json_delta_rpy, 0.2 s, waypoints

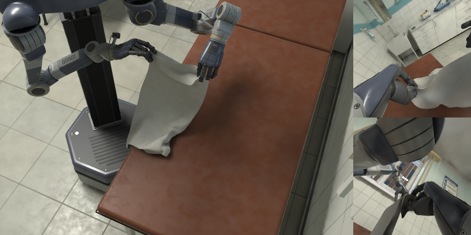R 227 198 1017, 61 72 -33, 21 25 94, 0, tips 22 56 119, 21 73 125, 5 43 124, -12 53 121, -28 103 103. L 369 342 1008, 1 -20 -98, -74 66 -14, 6, tips 13 -35 123, 21 -49 125, 4 -64 124, -13 -49 122, -27 -49 109. Camera 1214 -85 2073, -53 21 -82, 36 93 0

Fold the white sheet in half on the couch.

{"right": {"position": {"x": 17.9, "y": -12.8, "z": 24.1}, "rotation": {"roll": 1.3, "pitch": -1.2, "yaw": -2.0}, "thumb": {"thumb_x": -5.0, "thumb_y": 0.1, "thumb_z": 0.0}, "index": {"index_x": -0.3, "index_y": -2.6, "index_z": -0.4}, "middle": {"middle_x": 0.1, "middle_y": -0.9, "middle_z": -0.6}, "ring": {"ring_x": 0.0, "ring_y": 0.2, "ring_z": 0.1}, "little": {"little_x": 0.1, "little_y": 0.1, "little_z": -0.2}}, "left": {"position": {"x": 18.1, "y": -13.2, "z": 28.4}, "rotation": {"roll": -2.1, "pitch": -2.4, "yaw": 0.5}, "grip": 0.00, "thumb": {"thumb_x": 3.4, "thumb_y": -11.7, "thumb_z": -3.5}, "index": {"index_x": -1.4, "index_y": 10.3, "index_z": -3.7}, "middle": {"middle_x": 0.0, "middle_y": 0.0, "middle_z": 0.1}, "ring": {"ring_x": 0.4, "ring_y": 0.8, "ring_z": -0.6}, "little": {"little_x": -0.8, "little_y": -0.7, "little_z": 0.0}}}
